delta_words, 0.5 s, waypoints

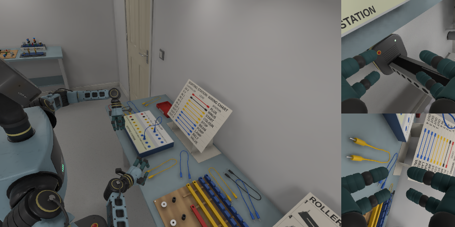R -54 739 564, 47 36 80, 8 -92 37, 22, tips 19 -19 109, 19 19 109, -19 19 109, -19 -19 109. L -243 733 822, 21 78 -59, 2 -61 -80, 57, tips 19 37 119, 19 -36 119, -19 -36 119, -19 36 119. Base. Camera 862, 5 58 81, 100 -9 0

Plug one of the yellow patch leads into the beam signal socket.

R right 20 down 11 away 16 tipaway 9 cw 33 tipleft 35 open 1t500500500i500501500m500499500r500500500 L right 13 down 5 near 15 tipaway 11 ccw 8 tipleft 11 open 1t500500500i500500500m500500500r500500500 B500500500
